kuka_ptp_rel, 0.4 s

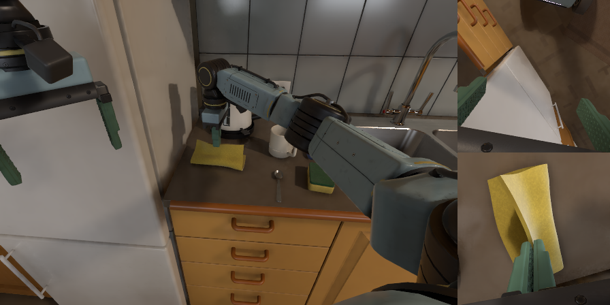R joints 74 41 -58 55 68 -100 -29, 569 -413 74, 0 0 -100, -61 79 0, 3. L joints 98 -1 -66 76 92 -115 79, 419 -52 272, 0 0 -100, 0 100 0, 110. Torso joints 280. Camera 88 -57 449, 63 -53 -57, -64 -76 0

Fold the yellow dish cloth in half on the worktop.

R: PTP_REL {A1 0.13, A2 -4.36, A3 -0.74, A4 -13.82, A5 -1.90, A6 5.65, A7 -8.94}
R: GRIP(0.3)
L: PTP_REL {A1 0.01, A2 -0.01, A3 0.01, A4 0.03, A5 0.01, A6 -0.01, A7 0.05}
